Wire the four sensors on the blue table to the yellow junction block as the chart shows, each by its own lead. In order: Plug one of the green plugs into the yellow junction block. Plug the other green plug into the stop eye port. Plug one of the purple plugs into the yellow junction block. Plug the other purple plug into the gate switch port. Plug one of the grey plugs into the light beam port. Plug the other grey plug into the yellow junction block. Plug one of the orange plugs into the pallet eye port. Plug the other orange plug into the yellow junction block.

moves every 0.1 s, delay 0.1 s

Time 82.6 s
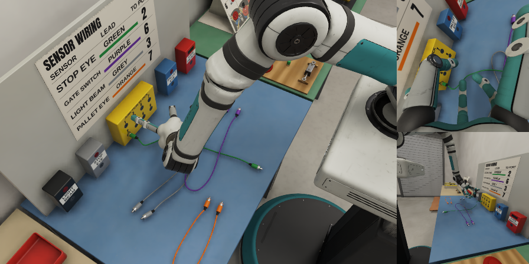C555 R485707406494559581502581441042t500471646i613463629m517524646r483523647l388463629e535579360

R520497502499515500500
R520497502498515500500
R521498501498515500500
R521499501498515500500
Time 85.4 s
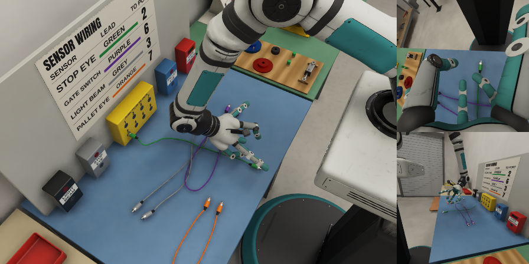C555 R541713391576565505435576495042t500471646i613463629m517524646r483523647l388463629e536580380

R513509494500515500500
R511509495500515501500
R509510496500515501500
R508510497500514500500
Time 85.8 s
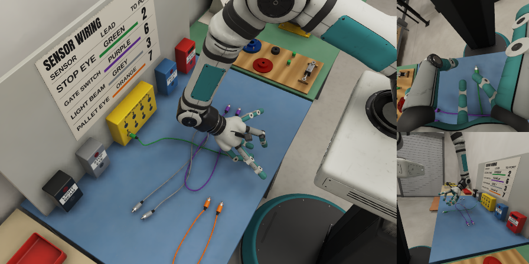C555 R545718389575565489435576510042t500471646i613463629m517524646r483523647l388463629e536582386

R507509497499513500500
R505508498500512501500
R503508499500511501500
R501509500500509500500
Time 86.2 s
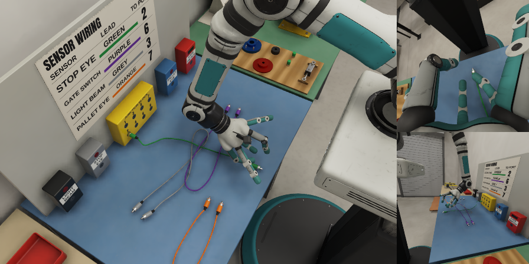C555 R546722387572566476438576521042t500471646i613463629m517524646r483523647l388463629e536585392

R501511500500508500500
R502512500500508501500
R502513500500507501500
R501512500500506500500
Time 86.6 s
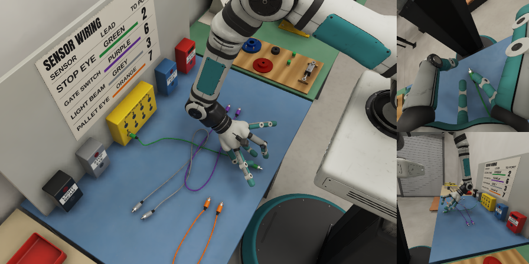C555 R546726387569566469440575527042t500471646i613463629m517524646r483523647l388463629e535589395

R501509500500504500500
R502506500500503501500
R502504500500502501500
hold
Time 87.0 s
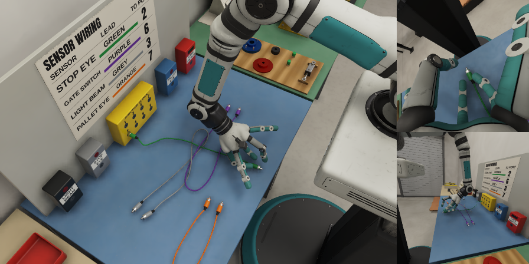C555 R546730387567566466441575530042t500471646i613463629m517524646r483523647l388463629e534592397

R501501501500501500500
hold
hold
hold
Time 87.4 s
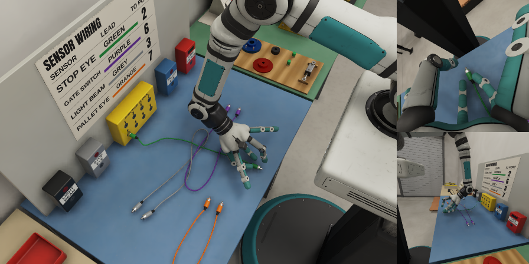C555 R546730387567566465442575530042t500471646i613463629m517524646r483523647l388463629e534592398

R502502500500499500500
R502506500500498500500
R502508500
R501508501
R501506501
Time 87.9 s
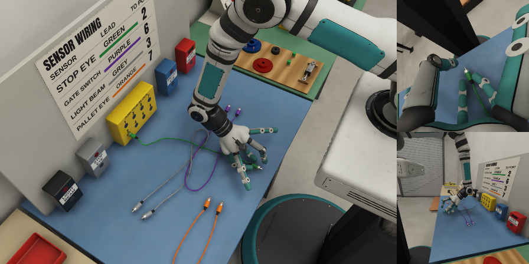C555 R547733387568566466441576529042t500471646i613463629m517524646r483523647l388463629e533595398

R501504500t500501500m500499500r501499500
R501503500m501501500r501500500
R502503499t500504499i498501502m499499500r503498499l502501502
R502503499t500506498i494502505m497498499r504497498l506502505
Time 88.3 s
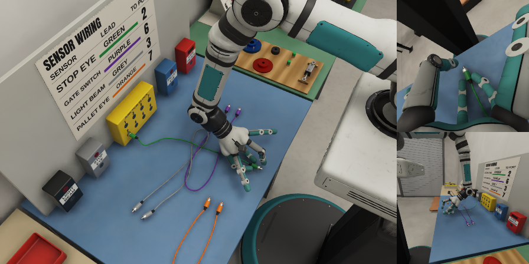C555 R546735387567566466441575529038t500472646i613463629m516520645r483520646l388463629e533596398

Rt500504498m498500500r503499499
R502502500t500504498i494502505m498500500r503499499l506502505
Rt500503499i494502505m498500500r502500500l506502505
Ri494502505m498501500r502500500l506502505
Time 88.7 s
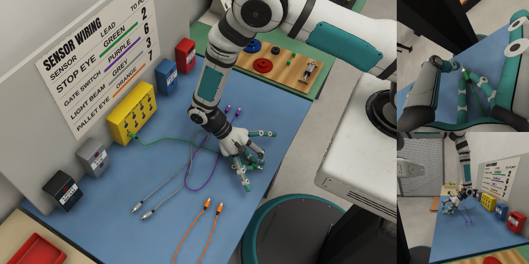C555 R546735387567566466441575530027t500478644i606466635m514516644r486516644l395466635e533597398

Ri494502504l506502504
Rt500501500i494502504m498501500r502500500l506502504
Rt500501500i493502504l506502504
Ri493502504l507502504
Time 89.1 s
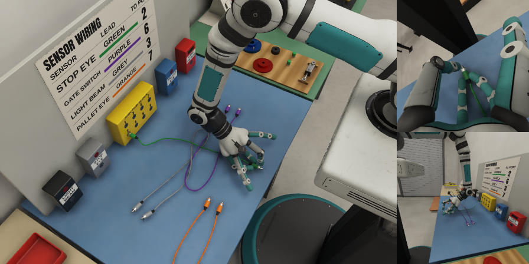C555 R546735387567566466441575529025t500480644i599468640m514515644r487515644l402468640e533597398

Rt500501500i493502504
Ri493502503
Rt500501500i495502503m498501501l503501502
Rr502500500l503501502
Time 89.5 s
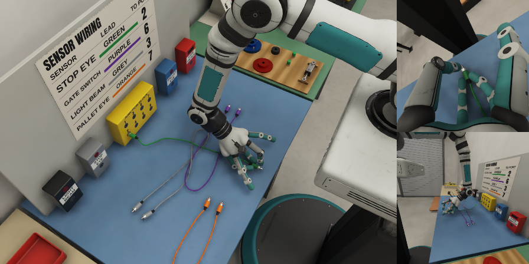C555 R546735387567566466441575529024t500481644i591471644m513515644r487515644l407470644e533597398

Rl503501501
Rt500501500m498500500l501500500
Ri499500500r502500500
Rt500501500l501501500
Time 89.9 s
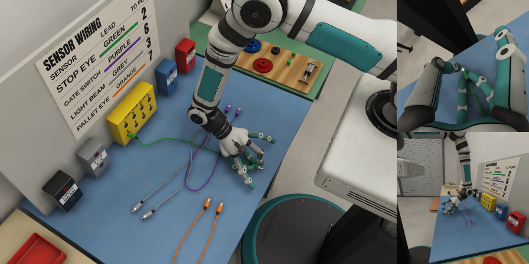C555 R546735387567566466441575529022t500482644i589471645m513515644r487515644l409470645e533597398

Rt500501500m498500500r502499500
hold
Rt500501500
Rt500501500m497500500r503499500
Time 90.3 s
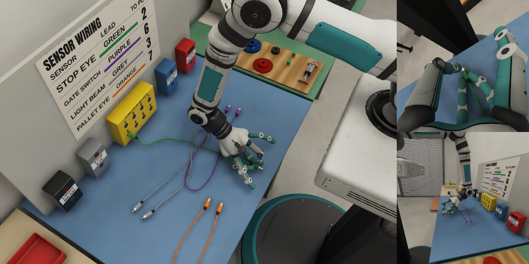C555 R546735387567566466441575529021t500483644i589471645m513514645r487514645l411471645e533597398

hold
Rt500501500m497499499r503499499
Rt500501500m497499499r503499499
Rt500495503i524492484m499503502r500504502l476492484
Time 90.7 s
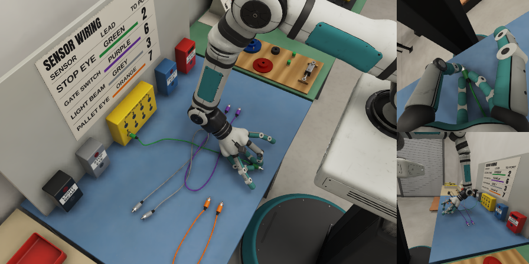C555 R546736387568566466441575529020t500484644i589471645m513514645r488514645l411471645e533597398

R501499500t500495503i519494488m499504502l480493488
Ri517494489m499504502r500505502l482494488
Rt500500501i508497493m498502501r502502501l492497493
Rt500502499m498501500r502500500
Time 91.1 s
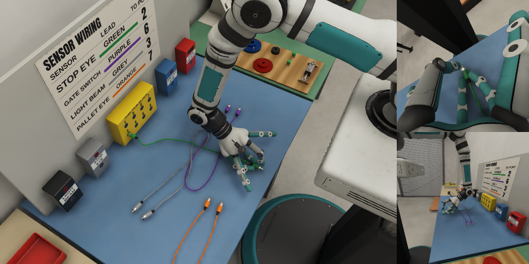C555 R546735387568566466441575529025t500479647i610464632m513516646r487516647l390464632e533597398

Rt500505497i500501500m497498498r504497498l499500499
Rt500507496i494502505m495496497r505496497l503501503
Rt500504498i494502505m496498498r504497498l505502504
Rt500503499i494502505m496497498r504497498l506502505
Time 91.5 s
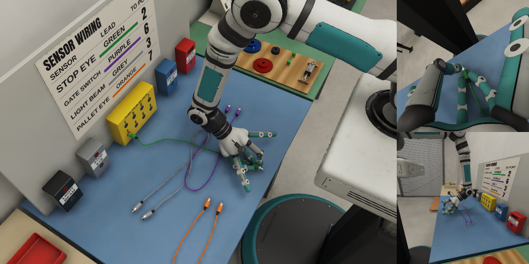C555 R546735387568566466441575529018t500486643i606466634m513514645r487513646l394466635e533597398

Rt500501500i494502505l505502504
Ri494502504r505498498l506502505
Ri494502504l504501503
Ri493502504
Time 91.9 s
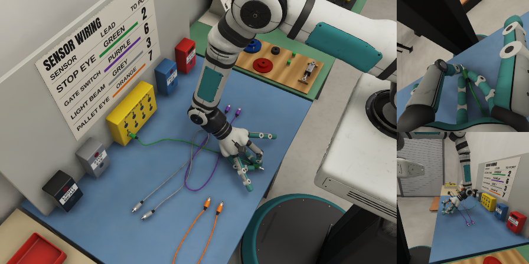C555 R546735387568566466441575529017t500486643i600468639m513513645r488513645l399467640e533597398

Ri493502504
Ri493502504
Ri493502504l501500500
hold
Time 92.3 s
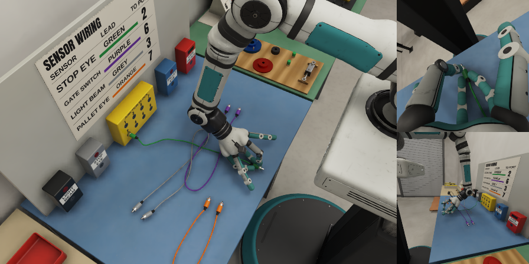C555 R546735387568566466441575529017t500486643i592470644m513513645r488512645l401468641e533597398

Ri496501502
hold
R502499500
hold
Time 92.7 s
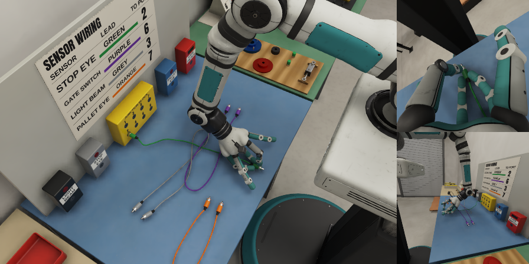C555 R547735387568566466441575529017t500486643i589471645m513513645r488512645l405469643e533597398

R501499500
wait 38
R501497501
R501496501
R501495500
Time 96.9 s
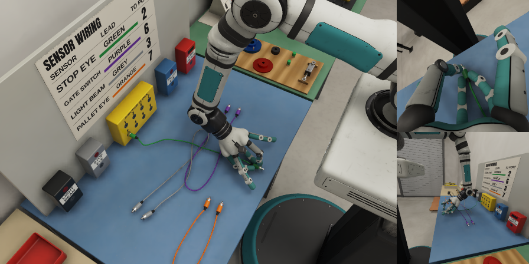C555 R546735387568566466441575529017t500486643i589471645m513513645r488512645l405469643e533596398

R501495500
R501494500
R501494500
R502495500
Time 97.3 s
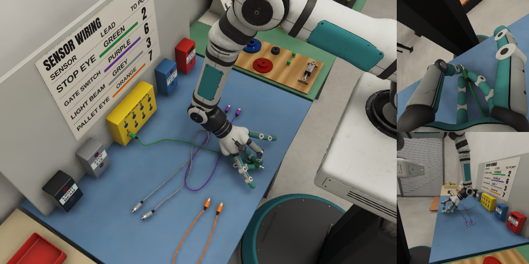C555 R546733387568566466441575529017t500486643i589471645m513513645r488512645l405469643e534595397

hold
hold
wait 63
R500498500
R499496500499501501500
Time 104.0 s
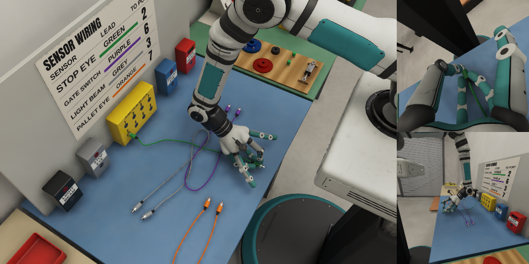C555 R546732387568566466441576529017t500486643i589471645m513513645r488512645l405469643e534594397

R499492500499503502500
R498488500500505502500
R496483500500507503500
R494481499499509503500
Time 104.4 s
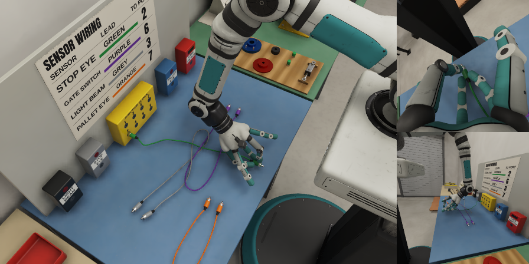C555 R545727386563568462441574533017t500486643i589471645m513513645r488512645l405469643e536589399

R492483498499512503500
R490487498499514503500
R490490498499514503500
R491492497499514503500
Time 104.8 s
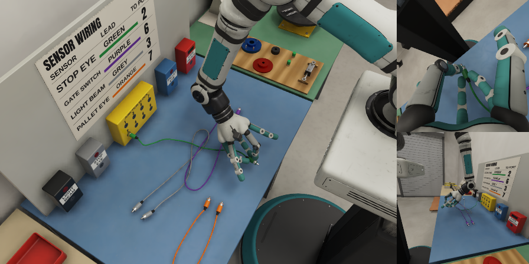C555 R539721385550570449446572544017t500486643i589471645m513512645r488512645l405469643e540583402

R491493497500515502500
R492493496500516501500
R492493496499515501500
R492494496499515501500
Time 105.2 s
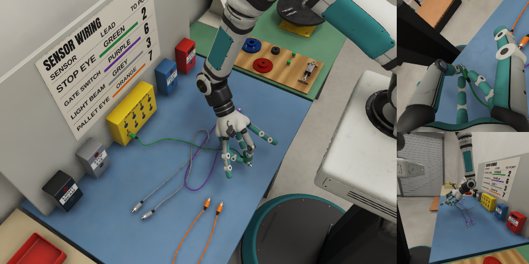C555 R535719383538570440454571554017t500486643i589471645m513512645r488512645l405469643e544580404

R492495496500515500500
R492495496500515500500
R491494496500515500500
R492494495500515500500
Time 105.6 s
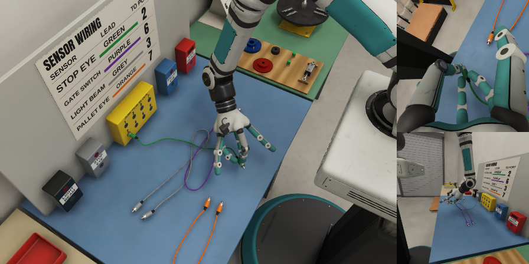C555 R530717380522570432470571564017t500486643i589471645m513512645r488512645l405469643e546577406

R492495494500515499500
R491496493501515499500
R490496493501515499500
R490496494501515498500
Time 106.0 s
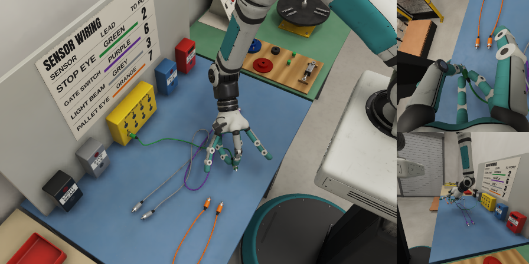C555 R525715377508571430486570570017t500486643i589471645m513512645r488512645l405469643e548575406

R490496494501515498500
R489496493501515498500
R488495492501515497500
R486495492502514497500
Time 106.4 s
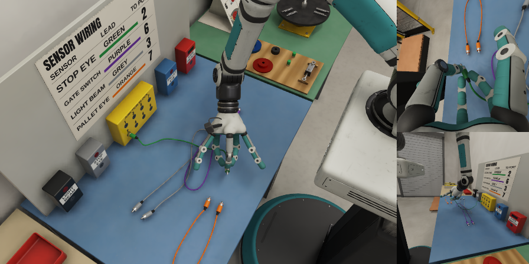C555 R519714374496572431505569572017t500486643i589471645m513512645r488512645l405469643e549572404

R485496491503514497500
R483497491505514497500
R479497489507512497500
R475497488508510497500
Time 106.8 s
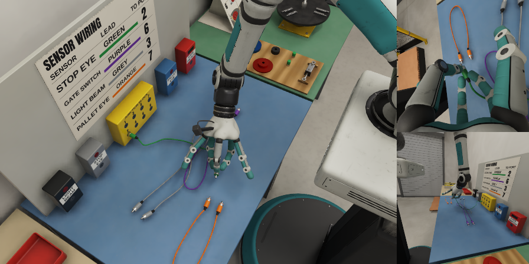C555 R510713370487578439522562575017t500486643i589471645m513512645r488512645l405469643e548568397

R472497489510509497500
R472498490511508497500
R474498492511509497500
R476499493510510497500
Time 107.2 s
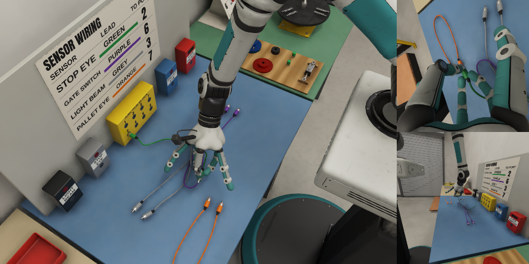C555 R498713366485587454535549580017t500486643i589471645m513512645r488512645l405469643e547565386

R477498495509512498500
R479499495508513499500
R480499496508513500500
R480500497507513500500
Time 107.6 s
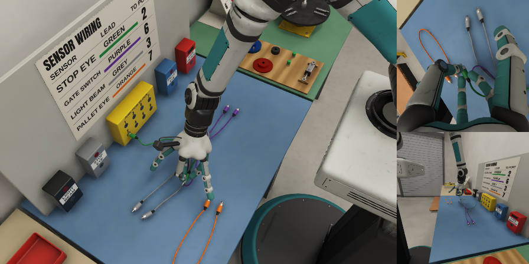C555 R490714364480592466549540578017t500486643i589471645m513512645r488512645l405469643e547564379

R481500498506514501500
R482500498506514501500
R483498498505514502500
R484498499504514502500
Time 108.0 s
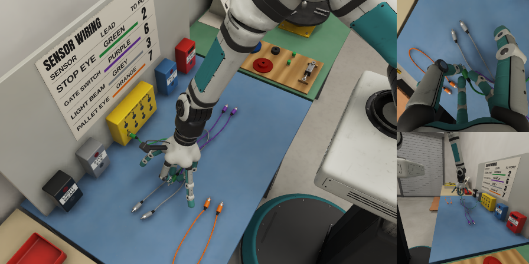C555 R480714364472594480565534568017t500486643i589471645m513512645r488512645l405469643e545565374

R485499500504514503500
R484499500504514503500
R484498500503514503500
R485498500502514504500
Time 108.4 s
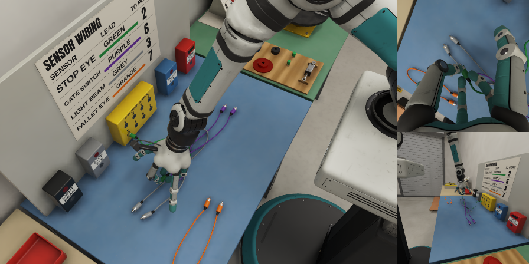C555 R473714364466594490576533556017t500486643i589471645m513512645r488512645l405469643e544566370

R486498501502515505500
R486499502502515505500
R485500502502514505500
R485500503502513506500
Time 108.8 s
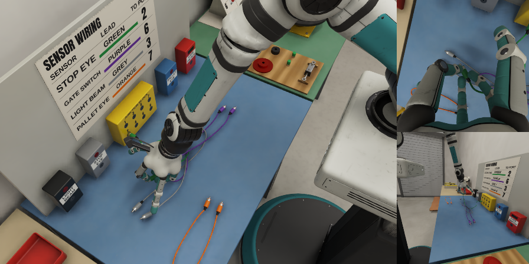C555 R465714365458591502585538538017t500486643i589471645m513512645r488512645l405469643e543568366

R485501503501513506500
R485502503500514507500
R484503503500514507500
R486505503500514507500
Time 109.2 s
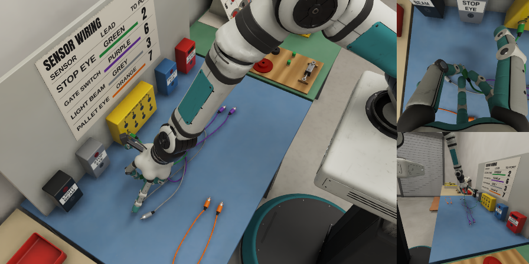C555 R458715366452587511587546520017t500486643i589471645m513512645r488512645l405469643e540572363

R486505504500513507500
R487506505500513507500
R486507506499513508500
R487508506499513508500
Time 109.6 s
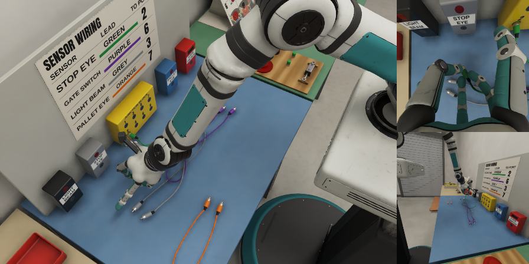C555 R451719369446582520584555503016t500486643i589471645m513512645r488512645l405469643e536578361

R487508506499513508500
R487507506499512509500
R488508507498512509500
R488509507498512509500
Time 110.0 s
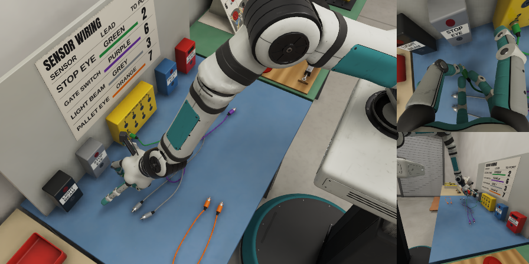C555 R446722371442576528577563489016t500486643i589471645m513512645r488512645l405469643e533585359

R488509507498512510500
R489509507498511510500
R490508506498509509500
R492506505498508508500
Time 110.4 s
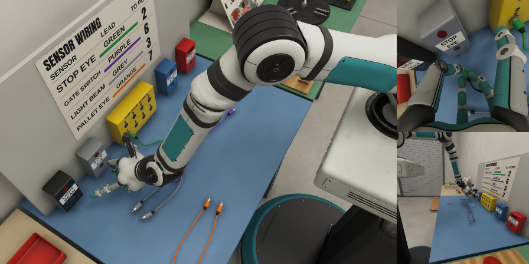C555 R440726374437569535565572475016t500486643i589471645m513512645r488512645l405469643e529593358

R494504504499506506500
R495503504499505505500
R497502503499503504500
R498501502499502502500
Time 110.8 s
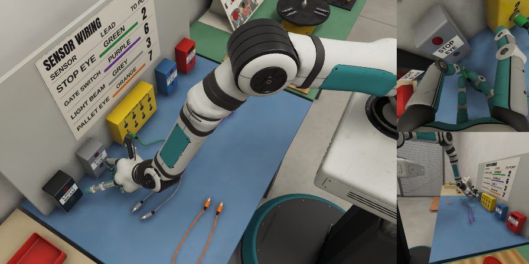C555 R437728376435565539557576469016t500486643i589471645m513512645r488512645l405469643e528598358

R500500501500501501500
hold
hold
hold
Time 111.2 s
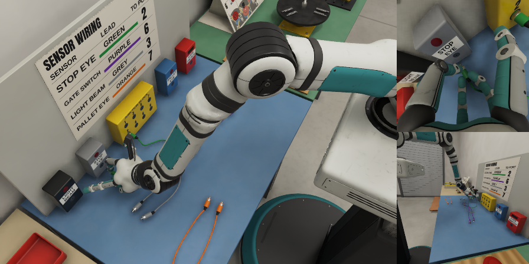C555 R437728376435565539556576468016t500486643i589471645m513512645r488512645l405469643e528598357

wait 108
R500498500504500498500
R498499500509500495500
R497499499511500493500
R497499500511500493500
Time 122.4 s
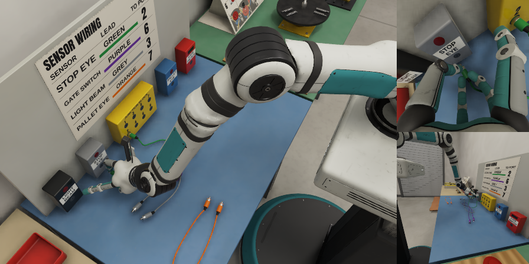C555 R436728376438564546561576476016t500486643i589471645m513512645r488512645l405469643e527601355

R498499500511500493500
R499498500510500494500
hold
hold
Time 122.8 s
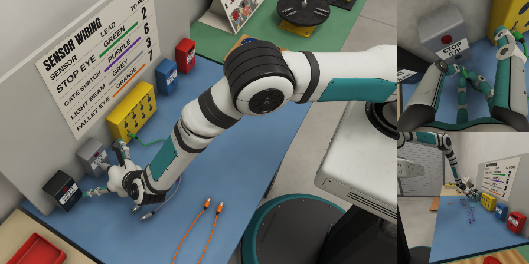C555 R435728376444562554567573486016t500486643i589471645m513512645r488512645l405469643e527604352

hold
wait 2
R500498500
hold
hold
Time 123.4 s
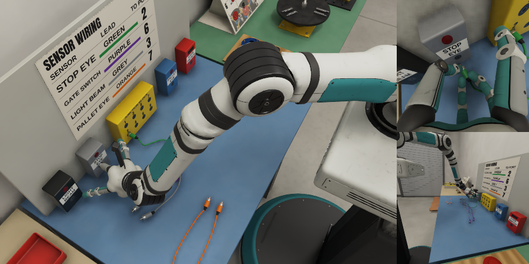C555 R435728376443562554567573486016t500486643i589471645m513512645r488512645l405469643e527604352

hold
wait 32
R501498501499500501500
R501498502496501501500
R501498503493501502500
